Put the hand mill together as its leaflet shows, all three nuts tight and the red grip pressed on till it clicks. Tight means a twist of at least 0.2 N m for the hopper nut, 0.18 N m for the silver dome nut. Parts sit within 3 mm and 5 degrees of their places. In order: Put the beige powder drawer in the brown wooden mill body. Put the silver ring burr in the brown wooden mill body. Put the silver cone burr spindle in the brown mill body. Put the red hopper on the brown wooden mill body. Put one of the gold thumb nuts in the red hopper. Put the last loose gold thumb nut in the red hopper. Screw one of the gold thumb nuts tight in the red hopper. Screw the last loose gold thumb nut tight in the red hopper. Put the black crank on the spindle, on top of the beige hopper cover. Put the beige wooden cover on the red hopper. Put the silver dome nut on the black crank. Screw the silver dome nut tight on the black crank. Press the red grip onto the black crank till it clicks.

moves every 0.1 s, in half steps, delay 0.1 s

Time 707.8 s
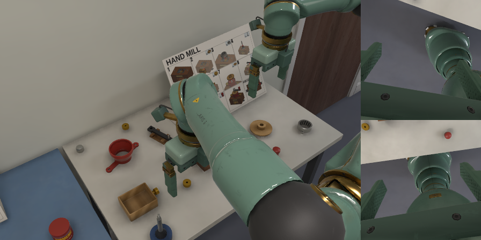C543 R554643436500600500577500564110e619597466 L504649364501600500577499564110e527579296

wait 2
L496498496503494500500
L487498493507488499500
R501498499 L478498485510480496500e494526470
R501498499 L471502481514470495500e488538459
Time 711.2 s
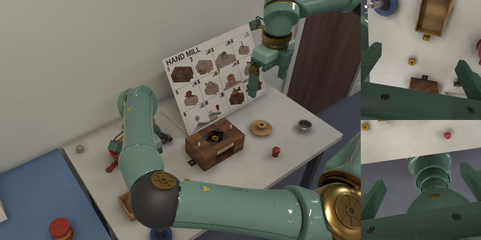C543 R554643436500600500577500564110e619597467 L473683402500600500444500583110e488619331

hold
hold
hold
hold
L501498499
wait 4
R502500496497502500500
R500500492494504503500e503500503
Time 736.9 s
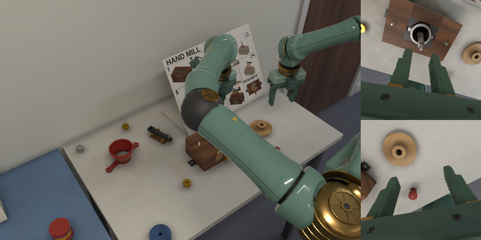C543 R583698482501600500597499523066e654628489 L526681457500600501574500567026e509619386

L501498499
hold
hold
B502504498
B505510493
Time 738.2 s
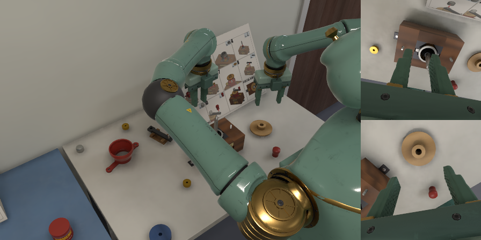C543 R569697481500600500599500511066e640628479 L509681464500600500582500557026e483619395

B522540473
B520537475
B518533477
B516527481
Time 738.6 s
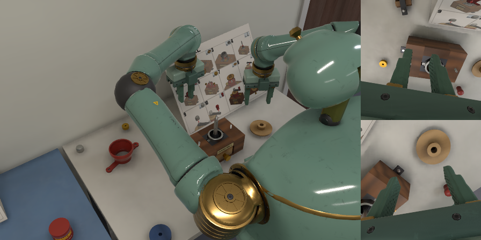C543 R561698482501600500600499503066e631628475 L500681469500600500586500551026e469619402

B512521486
B508514491
B503507495
hold
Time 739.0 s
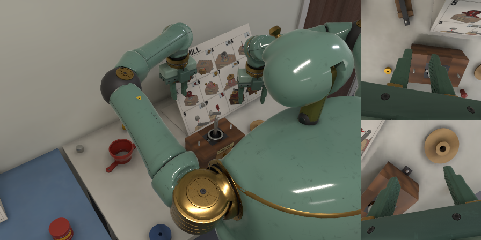C543 R557698483501600500600499500066e628628473 L496681471500600500587500548026e463619406

hold
hold
hold
hold
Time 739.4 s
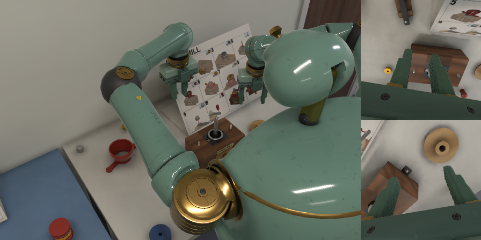C543 R558698482501600500600499500066e628628473 L496681471500600500587500548026e463619405

hold
hold
hold
L484510492500500500506
L466522483500500500519
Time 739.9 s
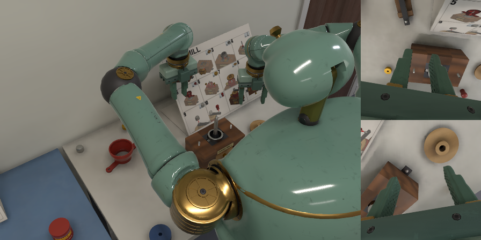C543 R558698482501600500600499500066e628628473 L496681471500600500588500548026e462619405

L443538470500498500500
L429548463500498500514
L422554459
L421554460500498500513
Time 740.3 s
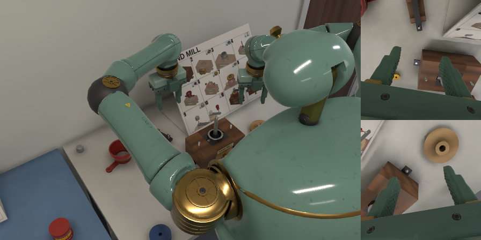C543 R558698482500600500600500500066e628628473 L484690465500600501587500549059e451624397

L421554460
L421552460500498500514
L424552460
L424552460500498500513
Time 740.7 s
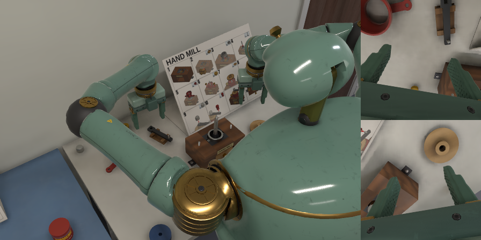C543 R558698482500600500600500500066e628628473 L469700458500600501587500550086e444630390

L421552460
L423550461499498502507
L437542468
L456530476
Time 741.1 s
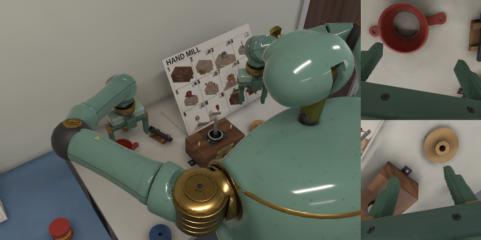C543 R558698482500600500600500500066e628628473 L451712449500600500586500551106e436638379

L477514487
L493504496
hold
hold
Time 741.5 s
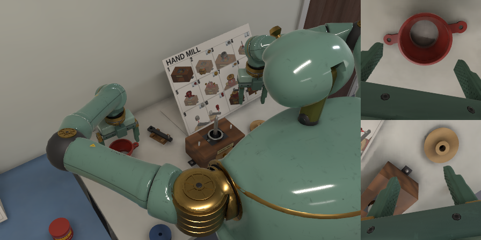C543 R558698482501600500600499500066e628628473 L447715447500600500586500551106e435639377

L498504506
L494512513
L492528516
L492540516
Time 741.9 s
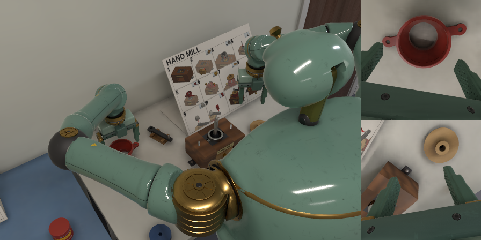C543 R558698482501600500600499500066e628628473 L446717449500600500586500551106e436641379

L496538509502498501500
L501526503
L501512498
L500504500
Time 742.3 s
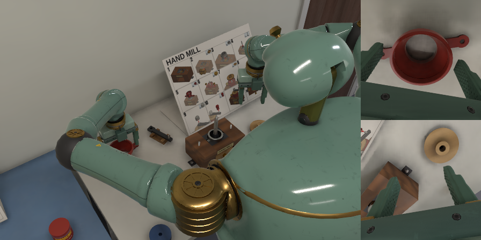C543 R558698482501600500600499500066e628628473 L445724451500600500585500552106e437644381

hold
L500498500500502500460
L501498498500500500460
L501498498500500500460
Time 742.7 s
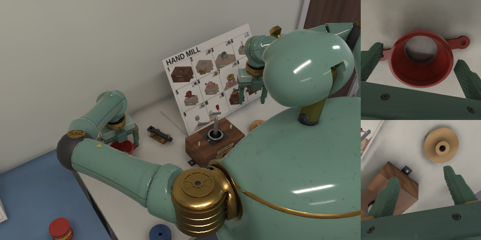C543 R558698482501600500600499500066e628628473 L445724451500600500586500552085e438645381

L500498500500500500490
L500498500500500500490
L501498498500500500490
hold
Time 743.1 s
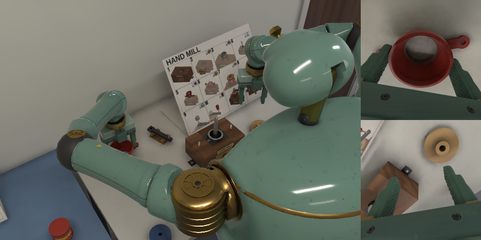C543 R558698482501600500600499500066e628628473 L445724451500600500585500552083e438645381

hold
hold
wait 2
R516498505 L504478501
R532498514 L516454501500502500500e497470498
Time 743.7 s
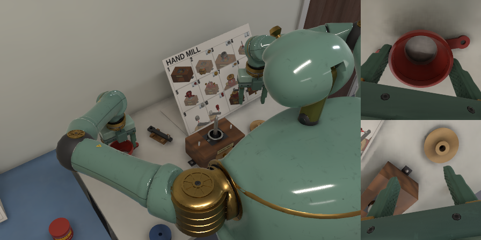C543 R558698482501600500600499500066e628628473 L445724451500600500586500552083e438645381

R552498522 L546436503501506498500e499458502
R563500527 L572432504500508500500
R559500527 L587430506500510500500
R543500518 L591430507498512499500
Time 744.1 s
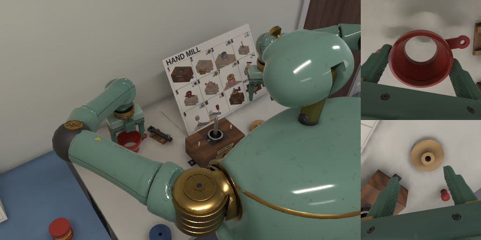C543 R570698488500600500600500500066e639630470 L458709452499600501588500547083e438635383

R522498510 L589430506498512499500
L589430506500510500500
L591430507500510500500
L591430507500510500500
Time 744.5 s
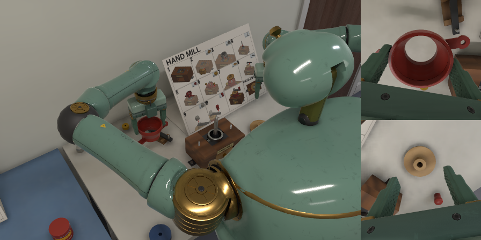C543 R573698489501600500600499500066e641630469 L476695453499600501592500540083e443626388

L591432507498512499500
L591434507498512499500
L595442507501512498500
L600450508501512498500
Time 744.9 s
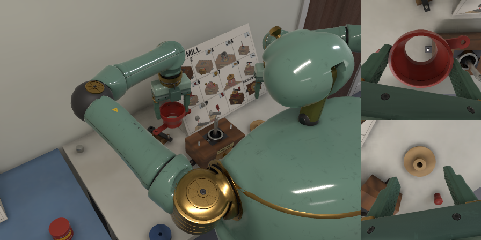C543 R573698489501600500600499500066e641630469 L496682454500600501595500532083e452617395

L605466507500512500500
L607480508500512500500
L609496509500514500500
L600516508501512498500
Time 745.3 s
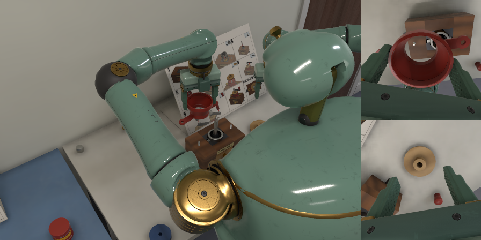C543 R573698489501600500600499500066e641630469 L518678456500600500597500523083e466613405

L564554504501508498500
L528586501
L503586499
L497564501502500501500
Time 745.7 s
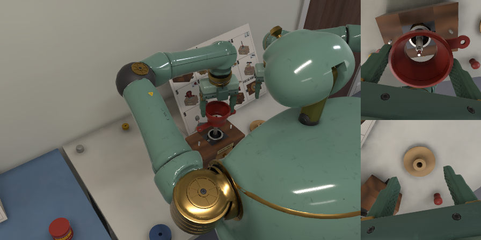C543 R573698489501600500600499500066e641630469 L527692457500600500598500520083e471621411

L498534499
L499512497
hold
hold
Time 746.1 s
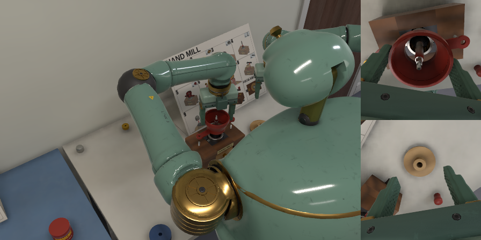C543 R573697489501600500600499500066e641630469 L527696457500600501598500520083e471624411

hold
R501500498
L501506498
L501522496
L501532496
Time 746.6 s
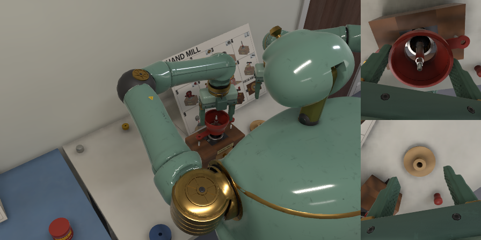C543 R573698489501600500600499500066e641630469 L527697456500600501598500520083e471624411

L499530497
L498526499
L499526497
L501520498
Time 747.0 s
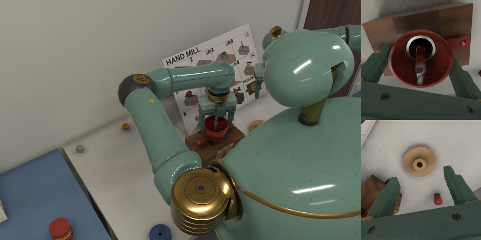C543 R573698489501600500600499500066e641630469 L527705456500600501598500520083e471629412

hold
hold
hold
L501504498500500500514
hold
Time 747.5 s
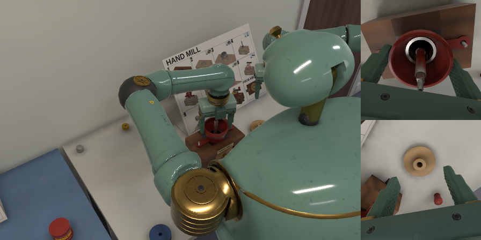C543 R573698489501600500600499500066e641630469 L527706456500600501598500520085e471630412

hold
L498498499
L498486499
L500464500
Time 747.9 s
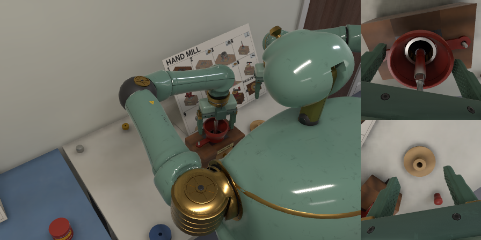C543 R573698489501600500600499500066e641630469 L527706456500600501598500520097e471630412

L501436498
L501410498
L481412504500500500495
L449436517504500501500
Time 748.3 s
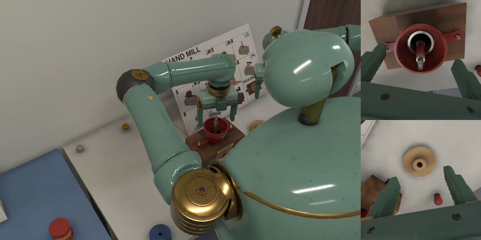C543 R573698489501600500600499500066e641630469 L526692456500600501598500520097e470620409

L416468526509500501494
L401494531511500502500
L398516531509500501494
L401530531509498504500
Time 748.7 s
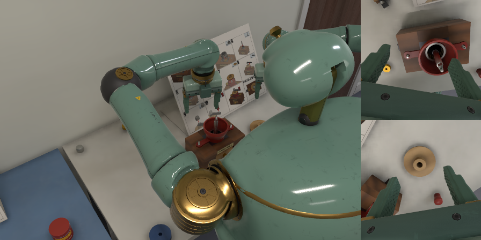C543 R573698489501600500600499500066e641630469 L509687462499600507598499520081e459621403

L402540529509498504495
L405548529509500504500
L407552530511500502494
L409552529511498502500
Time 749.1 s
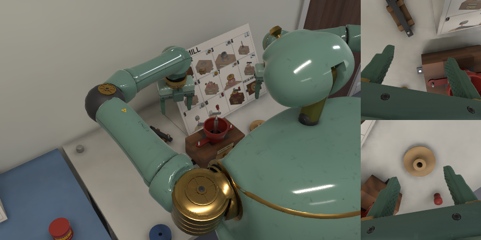C543 R573698489501600500600499500066e641630469 L489696469497599513598500520070e451630399

L409552529509498504495
L408552528509500504500
L409552529511500502495
L409552529512498503500
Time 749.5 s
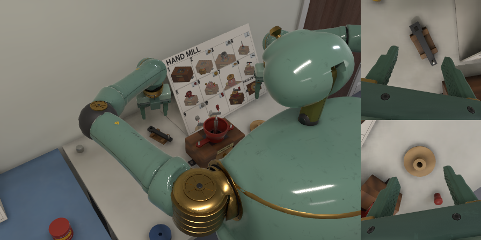C543 R573698489501600500600499500066e641630469 L470707475496598519598500521060e448640396

L409552529512498503495
L409552529512500503500
L419544526509500504497
L436534521508500503500
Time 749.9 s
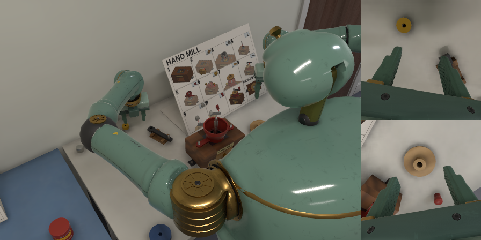C543 R573698489501600500600499500066e641630469 L450718481495596526598500521052e449649395

L461520515506498502500
L484510506
L498500503
hold
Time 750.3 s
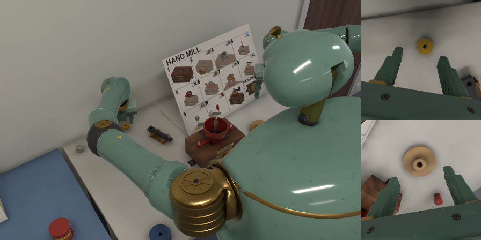C543 R573698489501600500600499500066e641630469 L443722484494596529598499522052e450652397

hold
L503504507
L504512512502502501500
L506528520
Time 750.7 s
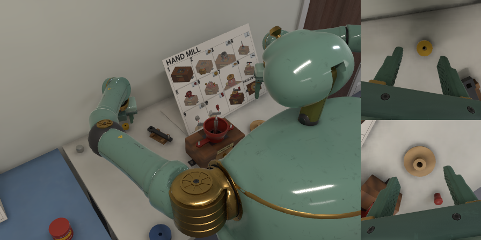C543 R573698489501600500600499500066e641630469 L444723485494595529598500522052e452653398

L505538522
L502534516
L501524506
L500512500
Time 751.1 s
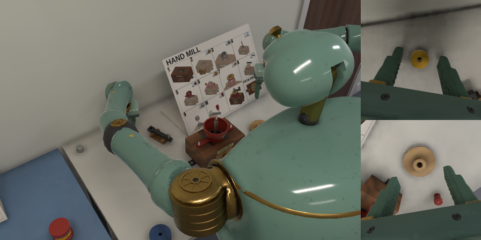C543 R573698489501600500600499500066e641630469 L444730488494595529598500521052e459657403

hold
hold
L500498500502500501460
L500498500502500501460
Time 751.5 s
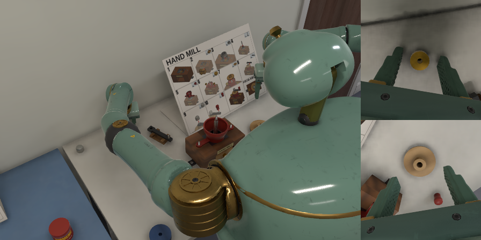C543 R573698489501600500600499500066e641630469 L444731488494595530598500521050e459658403

L501498498500500500465
hold
hold
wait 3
R485492483502496501500 L499478494
